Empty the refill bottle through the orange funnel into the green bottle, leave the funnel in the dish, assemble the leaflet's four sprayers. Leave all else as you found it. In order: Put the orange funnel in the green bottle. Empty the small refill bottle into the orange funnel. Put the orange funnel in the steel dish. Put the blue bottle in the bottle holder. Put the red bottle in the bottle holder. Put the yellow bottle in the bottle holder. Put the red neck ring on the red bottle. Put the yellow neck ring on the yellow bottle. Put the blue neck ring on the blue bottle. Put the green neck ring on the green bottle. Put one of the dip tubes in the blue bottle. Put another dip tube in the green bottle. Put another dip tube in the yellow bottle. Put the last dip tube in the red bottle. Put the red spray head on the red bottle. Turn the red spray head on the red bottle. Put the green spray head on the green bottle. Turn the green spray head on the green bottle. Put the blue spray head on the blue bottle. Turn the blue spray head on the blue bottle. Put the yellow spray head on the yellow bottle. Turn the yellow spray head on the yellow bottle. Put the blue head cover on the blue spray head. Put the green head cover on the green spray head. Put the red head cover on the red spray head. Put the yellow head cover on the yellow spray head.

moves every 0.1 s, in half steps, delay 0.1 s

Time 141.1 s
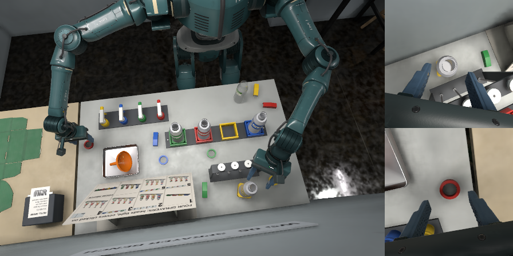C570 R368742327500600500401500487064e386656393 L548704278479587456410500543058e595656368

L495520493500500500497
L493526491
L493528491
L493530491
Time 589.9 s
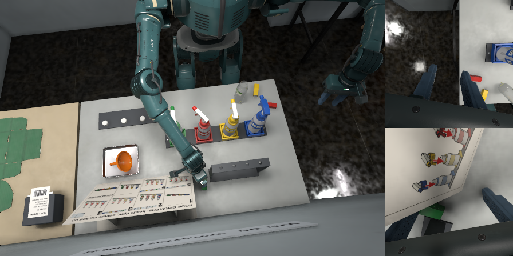C570 R494752291507599490443512582108e454658350 L617695350498599486401500513040e645642428

R498504512
R496506518
R495506520
R495508520
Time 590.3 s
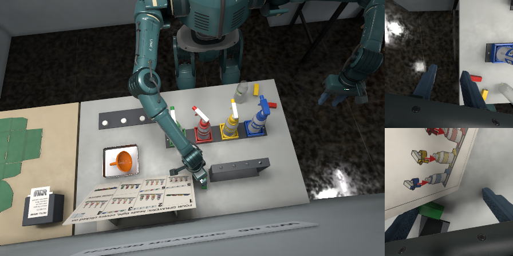C570 R494752293507599490444512582108e452657349 L617695350498599486401500513040e645642428

R495508520
R495508522
R495508522
R497506522
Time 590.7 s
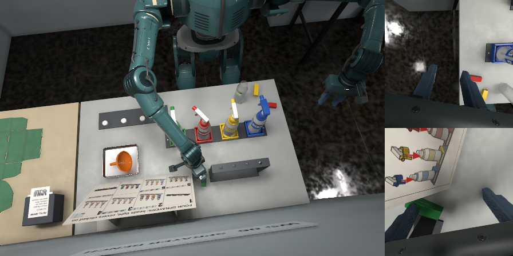C570 R493752296507599489444513582108e449655349 L617695350498599486401500513040e645642428

R497506522
R497506522
R495506520
R495506520
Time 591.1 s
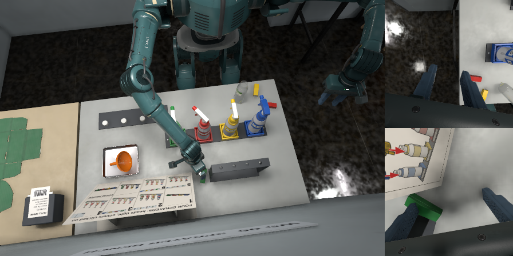C570 R493752300507599489444513582108e447652349 L617695350498599486401500513040e645642428

R495506520504498502490
R498506518
R500504514505500505481
R500506514507500505500
